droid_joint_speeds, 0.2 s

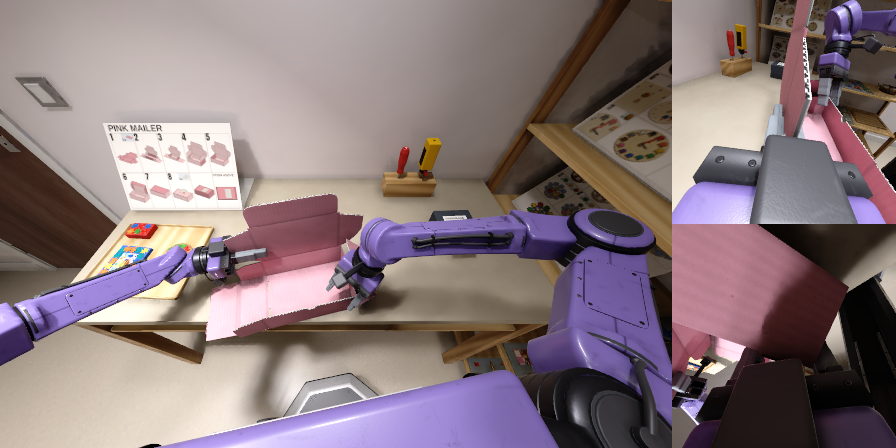R joints 91 55 78 132 -67 -70 141, 345 -67 75, -8 40 -91, -75 -63 -21, 59. L joints 88 63 61 100 32 -62 -112, 477 121 127, 5 -100 -3, -100 -5 -3, 7. Torso joints 706. Base. Camera 126 -13 618, 63 -11 -77, -17 -99 0

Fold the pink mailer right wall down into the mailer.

[0.03, 0.05, -0.01, 0.05, 0.03, -0.04, -0.06, 0.34, 0.00, 0.00, 0.00, 0.00, 0.00, 0.00, 0.00, 0.99, 0.000, 0.000, 0.000, 0.00]
